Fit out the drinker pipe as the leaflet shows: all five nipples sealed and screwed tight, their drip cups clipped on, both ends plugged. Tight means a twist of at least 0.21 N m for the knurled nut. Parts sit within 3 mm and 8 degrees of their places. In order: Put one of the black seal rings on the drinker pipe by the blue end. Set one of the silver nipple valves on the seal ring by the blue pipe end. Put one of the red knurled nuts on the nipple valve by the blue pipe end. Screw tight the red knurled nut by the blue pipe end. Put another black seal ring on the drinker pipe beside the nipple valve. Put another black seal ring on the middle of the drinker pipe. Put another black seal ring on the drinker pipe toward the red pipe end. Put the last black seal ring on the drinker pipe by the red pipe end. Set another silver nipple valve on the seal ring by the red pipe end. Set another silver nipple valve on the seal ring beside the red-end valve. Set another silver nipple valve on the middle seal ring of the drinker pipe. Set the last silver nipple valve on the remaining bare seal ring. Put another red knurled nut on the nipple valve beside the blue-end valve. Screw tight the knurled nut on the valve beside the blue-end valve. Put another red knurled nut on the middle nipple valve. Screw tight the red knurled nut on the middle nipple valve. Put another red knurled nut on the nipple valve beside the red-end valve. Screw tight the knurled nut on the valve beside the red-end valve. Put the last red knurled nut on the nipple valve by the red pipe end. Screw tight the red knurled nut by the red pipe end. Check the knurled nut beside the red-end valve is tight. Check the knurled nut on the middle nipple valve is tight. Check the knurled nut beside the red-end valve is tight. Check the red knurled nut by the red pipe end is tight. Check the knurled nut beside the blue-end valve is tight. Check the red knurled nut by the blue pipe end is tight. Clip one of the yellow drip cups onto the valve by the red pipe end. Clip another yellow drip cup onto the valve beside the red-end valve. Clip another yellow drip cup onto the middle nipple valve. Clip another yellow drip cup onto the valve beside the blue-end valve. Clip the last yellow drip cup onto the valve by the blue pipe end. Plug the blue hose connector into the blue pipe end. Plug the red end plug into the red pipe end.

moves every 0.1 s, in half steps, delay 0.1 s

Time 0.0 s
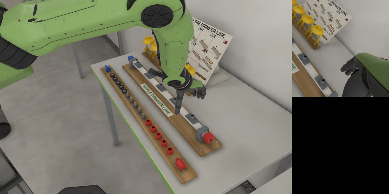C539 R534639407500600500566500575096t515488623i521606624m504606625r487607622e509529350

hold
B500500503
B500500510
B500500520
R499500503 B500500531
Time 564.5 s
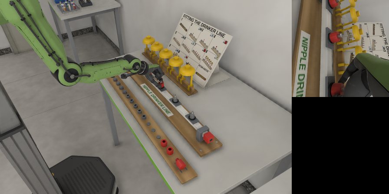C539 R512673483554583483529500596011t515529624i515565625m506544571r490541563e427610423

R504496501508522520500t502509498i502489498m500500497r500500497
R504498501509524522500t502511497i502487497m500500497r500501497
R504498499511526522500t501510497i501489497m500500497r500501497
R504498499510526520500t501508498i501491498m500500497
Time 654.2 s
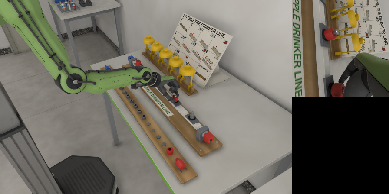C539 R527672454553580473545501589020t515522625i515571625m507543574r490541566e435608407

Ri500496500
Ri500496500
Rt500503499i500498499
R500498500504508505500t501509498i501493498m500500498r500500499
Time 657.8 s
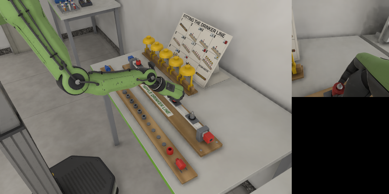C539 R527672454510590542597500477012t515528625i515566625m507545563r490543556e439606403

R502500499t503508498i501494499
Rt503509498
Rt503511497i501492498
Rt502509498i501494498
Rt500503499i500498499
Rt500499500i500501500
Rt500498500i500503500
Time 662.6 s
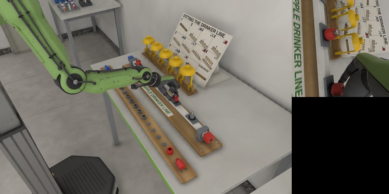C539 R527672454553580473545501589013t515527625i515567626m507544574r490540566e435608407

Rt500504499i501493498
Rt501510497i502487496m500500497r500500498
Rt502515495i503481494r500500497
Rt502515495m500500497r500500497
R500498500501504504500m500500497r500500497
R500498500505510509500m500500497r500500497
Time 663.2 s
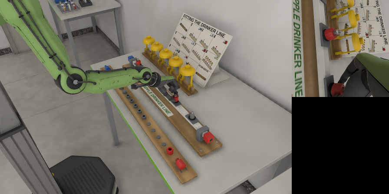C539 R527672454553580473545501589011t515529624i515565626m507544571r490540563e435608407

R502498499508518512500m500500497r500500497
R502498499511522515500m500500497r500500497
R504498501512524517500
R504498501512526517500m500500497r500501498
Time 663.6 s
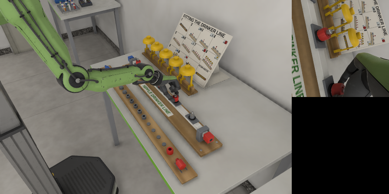C539 R527672454542586472556500583011t515529624i515565626m507544567r490540559e437607408

R504498499512526517500
R502498499513526515500m500500497r500501498
R502498499513526515500
R502498499512528513500
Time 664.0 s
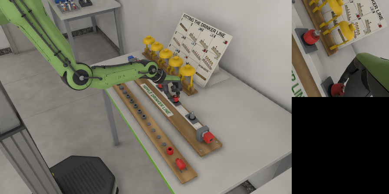C539 R527672454527593474570500571011t515528624i515565625m507544564r490541557e440606410

R502498499514528512500m500501499r500502499
R501498497514528510500
R501498497514526510500
R501498497514526510500
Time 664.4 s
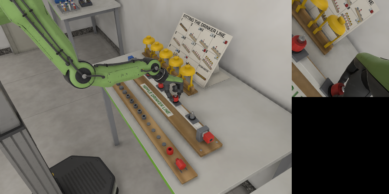C539 R527672454514597479583500556011t515528624i515565625m507545562r490543555e442605411

R501498497515528508500
R501498497515528508500
R501498497517528507500
R501500497516528505500
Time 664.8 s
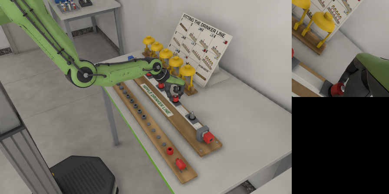C539 R527672454505599488592501539012t515528624i515565625m507545562r490543555e444605411

R501500497516526505500
R501498497516526505500
R501498497518526505500
R499500498518526503500
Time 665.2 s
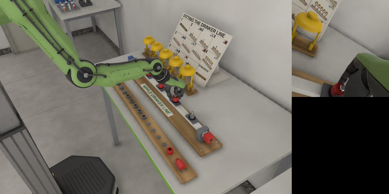C539 R527672454500600499598501521012t515528624i515564625m507545562r490543555e444604411

R499498498520526502500
R499498496520526502500
R499500496521526500500
R499500498521524500500
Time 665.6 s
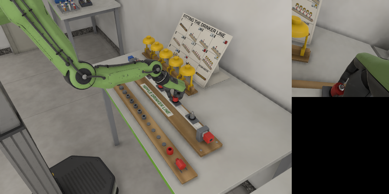C539 R527672454499599513600500503012t515528624i515564625m507545562r490543555e443605409

R499500496523524499500
R499500496524522497500t503516496
R497500497524520497500
R497500497526518496500
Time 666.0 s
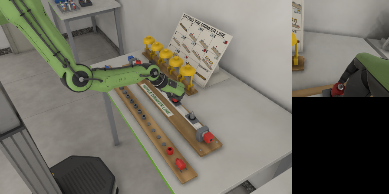C539 R527672454504596529599500486012t515528624i515564625m507545562r490543555e441605406

R499500496524516495500
R497500497522514495500t504516495i502484495
R497500499516510497500
hold
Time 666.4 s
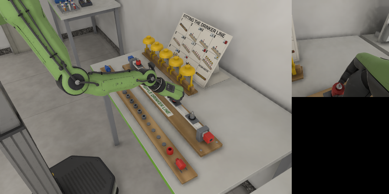C539 R527672454511590543597500476012t515528624i515564625m507545562r490543555e439606403

R500498500
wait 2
Rt502508498i501492498
Rt500501500i500501500
Rt500499500i500502500
Rt500498500i500503500
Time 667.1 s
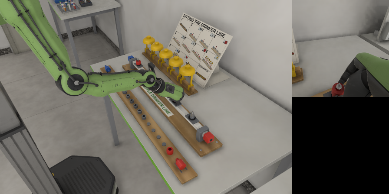C539 R527672454511589545597500475014t515526624i515565625m507545562r490543555e438606402

Rt500497500i500503500
Rt501497500i500503500
Ri500503500m500499502r500499502
Rt500499500m500499507r500498506
Rm500498507r500497506
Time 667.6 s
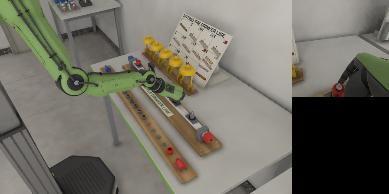C539 R527672454511589545597500475019t515523624i515570625m507544564r490543557e438606402

Rm499499507r500498506
R498500501494496502500m499500505r500499505
R501500504484490503500m500500502
R502498506476484505500m500500502
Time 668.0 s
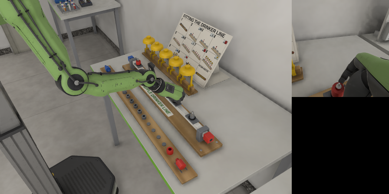C539 R527672454510590542597500476019t515523624i515571625m506543572r490540565e438606402

R502498506473482506500r500500501
R502496508472478504500m500501502
R502498506471476503500
R502498506473474502500
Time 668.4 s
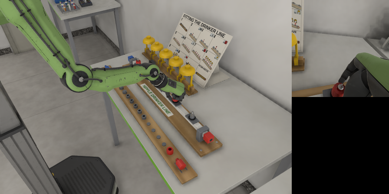C539 R527672454502597525600500490019t515523624i515571625m506543574r490540566e441605406

R501498504475472501500
R500498506477472499500
R499500504479472498500
R497500505479470498500
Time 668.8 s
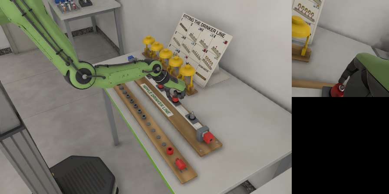C539 R527672454499600508600500509020t515523624i515571625m506544574r490540566e443605409

R499500504478470496500
R499500504480470496500
R499500504481470493500
R497500503483470493500
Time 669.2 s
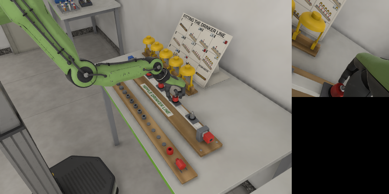C539 R527672454501600493595501530020t515523624i515571625m506544574r490540566e444604411

R497500503483468493500
R496502501482468491500
R497502503482470491500
R497502503484470490500
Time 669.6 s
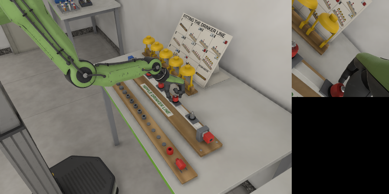C539 R527672454511598482586500551020t515523624i515571625m506544574r490540566e443605411

R495500504484470488500
R494500502484470488500
R494500502485470486500
R494502502485470484500
